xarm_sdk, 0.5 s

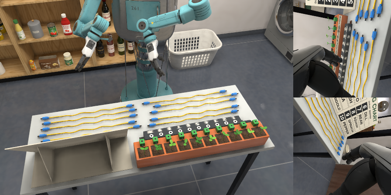R 471 -287 163, 0 -58 -82, 100 0 0, 96, tips 15 -12 123, 21 106 124, 4 106 125. L 470 138 163, 0 57 -82, -100 0 0, 96, tips 15 12 123, 21 -106 124, 4 -106 125. Base. Camera 1474 181 987, -68 -9 -72, -11 99 -1
right.set_servo_cartesian([470.5, -286.9, 162.5, 179.8, 35.2, 89.9])
right.set_gripper_position(850)
right.move_thumb(15.1, -12.0, 123.1)
right.move_index(21.2, 105.7, 124.2)
right.move_middle(4.1, 106.3, 125.3)
left.set_servo_cartesian([470.1, 138.5, 162.7, 180.0, 35.1, -89.9])
left.set_gripper_position(850)
left.move_thumb(15.1, 12.0, 123.1)
left.move_index(21.2, -105.7, 124.2)
left.move_middle(4.1, -106.2, 125.3)
base.move(0.0, 0.0, 0.0)

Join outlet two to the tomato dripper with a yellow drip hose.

right.set_servo_cartesian([470.6, -286.9, 162.5, 179.8, 35.2, 89.9])
right.set_gripper_position(705)
right.move_thumb(15.0, -11.9, 123.1)
right.move_index(17.0, 105.7, 124.2)
right.move_middle(5.1, 51.4, 102.3)
left.set_servo_cartesian([470.2, 138.0, 162.2, 179.9, 35.0, -90.1])
